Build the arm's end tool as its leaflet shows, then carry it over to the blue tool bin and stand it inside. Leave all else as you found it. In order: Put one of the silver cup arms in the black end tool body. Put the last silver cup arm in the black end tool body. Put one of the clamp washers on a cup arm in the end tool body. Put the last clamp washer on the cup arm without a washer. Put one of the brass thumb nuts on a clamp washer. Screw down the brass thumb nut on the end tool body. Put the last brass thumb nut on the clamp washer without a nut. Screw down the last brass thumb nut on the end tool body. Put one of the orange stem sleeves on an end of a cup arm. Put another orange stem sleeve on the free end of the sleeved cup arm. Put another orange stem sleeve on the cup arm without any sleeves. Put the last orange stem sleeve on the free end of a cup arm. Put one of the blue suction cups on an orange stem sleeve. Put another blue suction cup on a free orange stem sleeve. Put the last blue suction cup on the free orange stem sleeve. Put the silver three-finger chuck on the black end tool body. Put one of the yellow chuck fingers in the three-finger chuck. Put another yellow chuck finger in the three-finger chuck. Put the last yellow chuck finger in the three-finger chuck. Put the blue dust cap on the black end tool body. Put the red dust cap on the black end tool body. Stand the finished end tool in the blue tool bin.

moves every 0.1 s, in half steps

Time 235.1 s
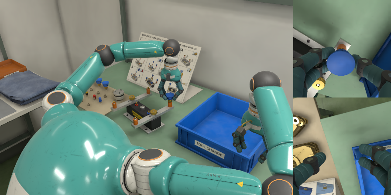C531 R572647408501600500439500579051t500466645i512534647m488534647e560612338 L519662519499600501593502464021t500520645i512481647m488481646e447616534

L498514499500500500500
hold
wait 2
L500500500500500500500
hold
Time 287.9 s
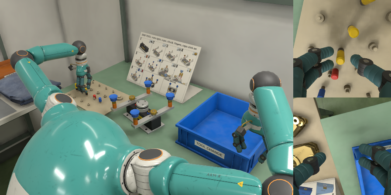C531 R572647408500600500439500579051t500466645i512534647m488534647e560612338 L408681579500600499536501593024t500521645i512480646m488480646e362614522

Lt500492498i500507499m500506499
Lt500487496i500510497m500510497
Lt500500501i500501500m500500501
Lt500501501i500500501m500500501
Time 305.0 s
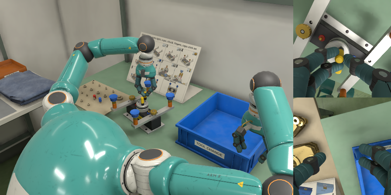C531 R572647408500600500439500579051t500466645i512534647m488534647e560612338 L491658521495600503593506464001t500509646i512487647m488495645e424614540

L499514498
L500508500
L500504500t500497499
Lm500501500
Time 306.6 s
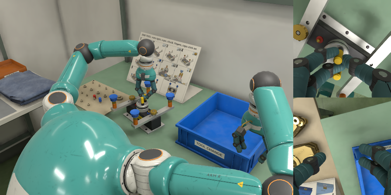C531 R572647408500600500439500579051t500466645i512534647m488534647e560612338 L491661521495600504593506464000t500507644i512487647m488498644e424616541

hold
hold
L500500500500500500500
hold
L500502500
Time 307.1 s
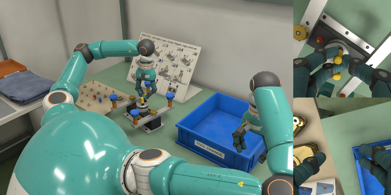C531 R572647408500600500439500579051t500466645i512534647m488534647e560612338 L491661521495600504593506464000t500507644i512487647m488498644e424616541

hold
L500500500
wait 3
Lt500491496
Lt500496498i500506498m500501499
Lt500501500i500499500m500499500
Lt500502500i500498500m500498500
Lt500503500i500497500m500497500
Lt500504500i500496500m500495500
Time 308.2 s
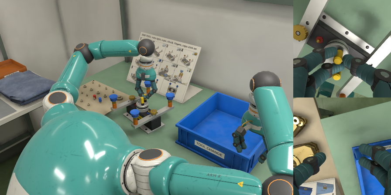C531 R572647408500600500439500579051t500466645i512534647m488534647e560612338 L491661521495600504593506464002t500510644i512484647m488497644e424616541

Lt500506501i500495500m500489502
Lt500506501m500487503
Li500500499m500491502
Lt500503500i500503499
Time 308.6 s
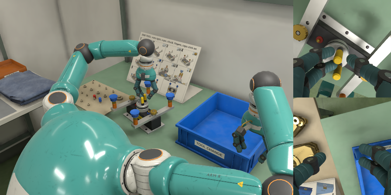C531 R572647408500600500439500579051t500466645i512534647m488534647e560612338 L491661521495600504593506464016t500516645i512481647m488485646e424616541

hold
Lt500501500i500502500
hold
L498492501
L496478499498500501500
L486458508498498501500
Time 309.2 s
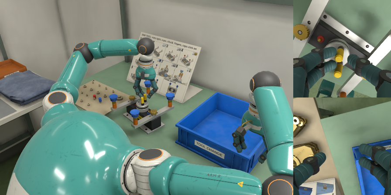C531 R572647408500600500439500579051t500466645i512534647m488534647e560612338 L491660521495600504593506464016t500517645i512483647m488484646e424615541

L471442522500494500500e467468494
L445458542500488500500e432468495
L416496564498484501500e401492500
L400522574498482499500e384512498
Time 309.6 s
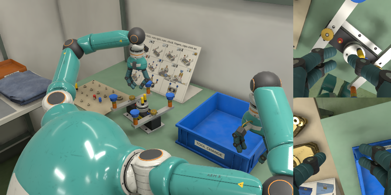C531 R572647408500600500439500579051t500466645i512534647m488534647e560612338 L479652529495600502596505472016t500517645i512484646m488484646e410610540

L394528576499482498500
L396528574500482500500
L399528573500480500500
L400526574499480498500
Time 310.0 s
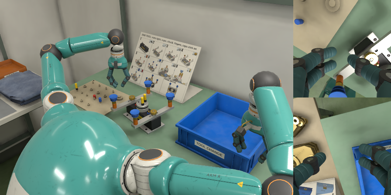C531 R572647408500600500439500579051t500466645i512534647m488534647e560612338 L459657544496600501599504484016t500517645i512484646m488484646e386614536

L398522577499480498500
L399520579500482500500
L401520578500482500500
L401522578500480500500
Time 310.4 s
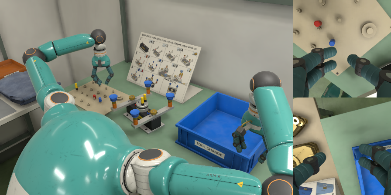C531 R572647408500600500439500579051t500466645i512534647m488534647e560612338 L434662563497600499600503500016t500517645i512484646m488484646e370615529

L401524580499480498500
L400526581501482498500
L399528579502482499500
L400528574502482499500
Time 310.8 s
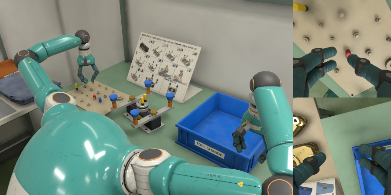C531 R572647408500600500439500579051t500466645i512534647m488534647e560612338 L415667578499600499599501513016t500517645i512484646m488484646e364615524

L403530570502482499500
L420528557502484499500
L442526540500488500500
L466520521500492500500
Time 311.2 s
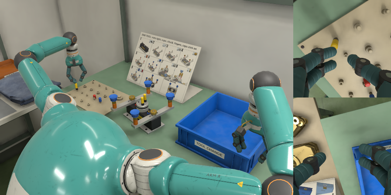C531 R572647408500600500439500579051t500466645i512534647m488534647e560612338 L394674592500600498596500526016t500517645i512484646m488484646e364616525

L486516508
L496510501
hold
hold
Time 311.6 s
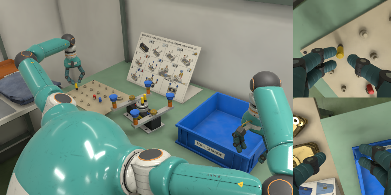C531 R572647408500600500439500579051t500466645i512534647m488534647e560612338 L392677593500600499596500528016t500517645i512484646m488484646e364616525

hold
L499508498502500499500
L499518498
L498520499502500499500
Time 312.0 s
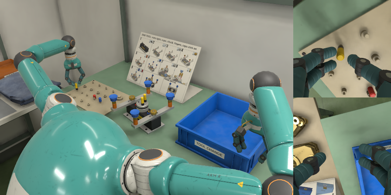C531 R572647408500600500439500579051t500466645i512534647m488534647e560612338 L392679593500600500596500528016t500517645i512484646m488484646e364616524

L500514500
L500506500
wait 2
Lt500497500i500504500m500503500
Lt500496500i500505500m500504500
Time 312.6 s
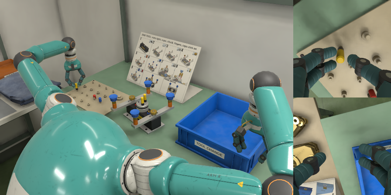C531 R572647408500600500439500579051t500466645i512534647m488534647e560612338 L392680593500600500596500528016t500517645i512484647m488484646e363616524

Lt500496500i500505500
Lt500496500i500505500m500504500
Lt500496500i500505500m500504500
Lt500496500i500505500m500504500
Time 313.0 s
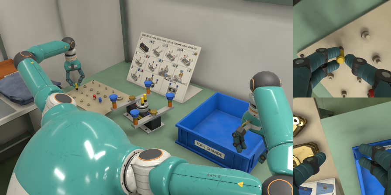C531 R572647408500600500439500579051t500466645i512534647m488534647e560612338 L392680593500600500596500528005t500512645i512489647m488489646e363616524

Lt500501500i500500499m500504500
Lm500504500
Lm500505500
Lt500496499i500503500m500500499
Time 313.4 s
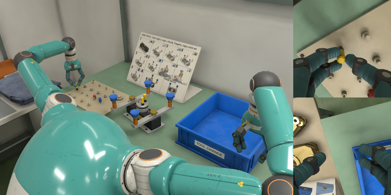C531 R572647408500600500439500579051t500466645i512534647m488534647e560612338 L392680593500600500596500528005t500513646i512489646m488493647e363616524

Lt500494498i500505499m500501499
Li500504499
Lt500497499
L500498500m500502499
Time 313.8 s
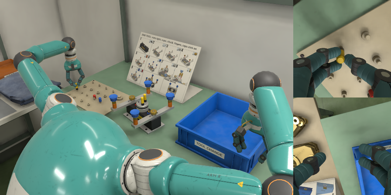C531 R572647408500600500439500579051t500466645i512534647m488534647e560612338 L392680593500600500596500528003t500511645i512490647m488493646e363616524

L500492500
L507480496500502500500
L517472487500508500500
L543474468501524502500
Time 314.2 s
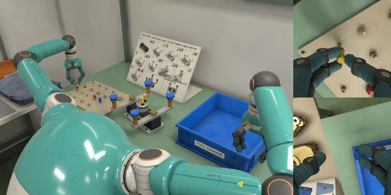C531 R572647408500600500439500579051t500466645i512534647m488534647e560612338 L394677592500600500597500525003t500511645i512490647m488493646e363615524

L568478446501542502500
L589480429499554502500
L599478420498558501500
L600474417498560501500t500496498i500505498
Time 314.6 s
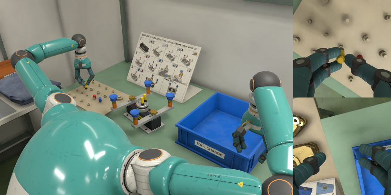C531 R572647408500600500439501579051t500466645i512534647m488534647e560612338 L412672578499600501599501488003t500511645i512490647m488493646e362614522

L596472416499562502500
L594472417501562502500m500502499
L596474418500562500500
L597476420498562501500t500496499e546504533
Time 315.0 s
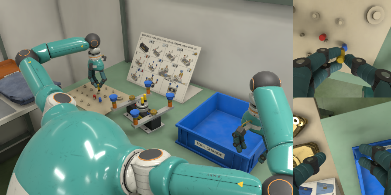C531 R572647408501600500439501579051t500466645i512534647m488534647e560612338 L433666560498600502583503445002t500511645i512490647m488493646e367614526

L597478422498560501500e558502538
L597474422500560500500m500501500e568496538
L595478421501562502500t500497499
L595478423500562500500
